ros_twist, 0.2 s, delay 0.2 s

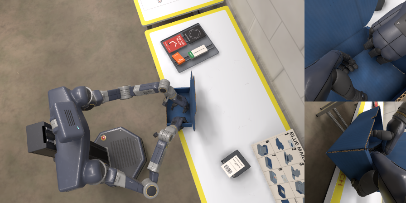R 592 -33 822, 49 -18 -85, 28 96 -4, 4, tips 12 38 120, 24 56 121, 3 58 128, -15 56 117, -37 55 112. L 609 71 823, -14 -25 -96, -88 47 1, 63, tips 14 4 124, 21 -74 125, 4 -74 125, -13 -75 122, -27 -76 109. Base. Camera 468 -374 2353, -1 34 -94, 96 -25 -10

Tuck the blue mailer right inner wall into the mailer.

right_twist: {linear: {x: 0.000, y: 0.000, z: 0.000}, angular: {x: 0.00, y: 0.00, z: 0.00}}
right_gripper: {position: 0.003}
right_thumb: {thumb_x: -0.005, thumb_y: -0.185, thumb_z: 0.079}
right_index: {index_x: 0.014, index_y: 0.074, index_z: 0.018}
right_middle: {middle_x: -0.001, middle_y: 0.049, middle_z: 0.004}
right_ring: {ring_x: -0.016, ring_y: 0.079, ring_z: 0.020}
right_little: {little_x: -0.023, little_y: 0.055, little_z: 0.007}
left_twist: {linear: {x: 0.000, y: 0.000, z: 0.000}, angular: {x: 0.00, y: 0.00, z: 0.00}}
left_gripper: {position: 0.063}
left_thumb: {thumb_x: 0.000, thumb_y: 0.000, thumb_z: 0.000}
left_index: {index_x: 0.000, index_y: 0.000, index_z: 0.000}
left_middle: {middle_x: 0.000, middle_y: 0.000, middle_z: 0.000}
left_ring: {ring_x: 0.000, ring_y: 0.000, ring_z: 0.000}
left_little: {little_x: 0.000, little_y: 0.000, little_z: 0.000}
cmd_vel: {linear: {x: 0.000, y: 0.000}, angular: {z: 0.00}}
